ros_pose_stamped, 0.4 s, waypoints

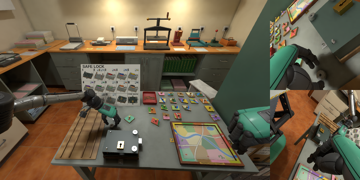R 296 -260 1082, 0 0 -100, -2 100 0, 0, tips 16 63 116, 25 50 126, 5 40 120, -10 41 64, -22 40 57. L 514 198 832, 0 0 -100, 0 100 0, 36, tips 15 -21 125, 24 -72 126, 6 -72 125, -10 -40 66, -22 -39 59. Base. Head 6 34. Camera 111 10 1396, 80 9 -60, 11 -99 -1
right_pose: {position: {x: 0.2963, y: -0.2602, z: 1.0820}, orientation: {x: -0.012, y: 1.000, z: -0.001, w: 0.001}}
right_gripper: {position: 0.0000}
right_thumb: {thumb_x: 0.0160, thumb_y: 0.0631, thumb_z: 0.1163}
right_index: {index_x: 0.0245, index_y: 0.0498, index_z: 0.1256}
right_middle: {middle_x: 0.0051, middle_y: 0.0395, middle_z: 0.1201}
right_ring: {ring_x: -0.0095, ring_y: 0.0409, ring_z: 0.0636}
right_little: {little_x: -0.0216, little_y: 0.0397, little_z: 0.0574}
left_pose: {position: {x: 0.5141, y: 0.1982, z: 0.8325}, orientation: {x: -0.001, y: 1.000, z: 0.000, w: 0.001}}
left_gripper: {position: 0.0357}
left_thumb: {thumb_x: 0.0148, thumb_y: -0.0215, thumb_z: 0.1245}
left_index: {index_x: 0.0236, index_y: -0.0721, index_z: 0.1257}
left_middle: {middle_x: 0.0063, middle_y: -0.0722, middle_z: 0.1255}
left_ring: {ring_x: -0.0103, ring_y: -0.0403, ring_z: 0.0660}
left_little: {little_x: -0.0215, little_y: -0.0393, little_z: 0.0594}
base: {forward: 0.0000, left: 0.0000, turn_left: 0.000}
head: {pan: 0.110, tilt: 0.591}

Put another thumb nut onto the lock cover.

right_pose: {position: {x: 0.2961, y: -0.2604, z: 1.0824}, orientation: {x: -0.014, y: 1.000, z: -0.002, w: 0.000}}
right_thumb: {thumb_x: 0.0150, thumb_y: 0.0478, thumb_z: 0.1232}
right_index: {index_x: 0.0234, index_y: 0.0482, index_z: 0.1245}
right_middle: {middle_x: 0.0061, middle_y: 0.0483, middle_z: 0.1247}
right_ring: {ring_x: -0.0096, ring_y: 0.0406, ring_z: 0.0630}
right_little: {little_x: -0.0214, little_y: 0.0397, little_z: 0.0575}
left_pose: {position: {x: 0.5140, y: 0.1973, z: 0.8209}, orientation: {x: 0.000, y: 1.000, z: 0.000, w: 0.002}}
left_gripper: {position: 0.0359}
left_thumb: {thumb_x: 0.0149, thumb_y: -0.0213, thumb_z: 0.1246}
left_middle: {middle_x: 0.0063, middle_y: -0.0723, middle_z: 0.1254}
left_ring: {ring_x: -0.0103, ring_y: -0.0403, ring_z: 0.0651}
left_little: {little_x: -0.0214, little_y: -0.0397, little_z: 0.0592}
base: {forward: -0.0001, left: 0.0000, turn_left: 0.000}
